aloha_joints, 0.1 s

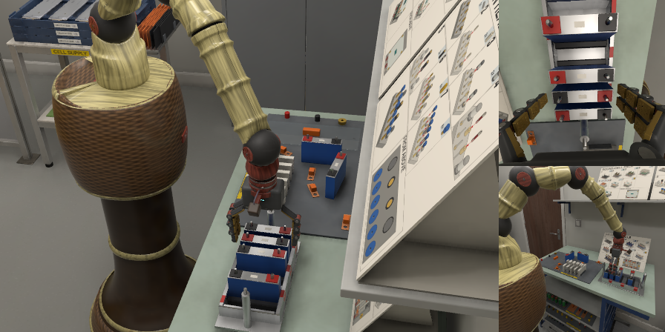R joints 43 40 30 71 0 39 -129, 521 -458 92, 0 0 -100, -100 6 0, 132. Torso joints 407. Base. Camera 707 -1544 1136, -16 79 -59, 99 16 -4
[0.751, 0.703, 0.518, 1.232, -0.003, 0.683, -2.256, 1.00, 0.407, 0.000, 0.000, 0.000]

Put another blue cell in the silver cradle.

[0.727, 0.633, 0.510, 1.273, -0.003, 0.722, -2.162, 1.00, 0.407, 0.000, 0.000, 0.000]
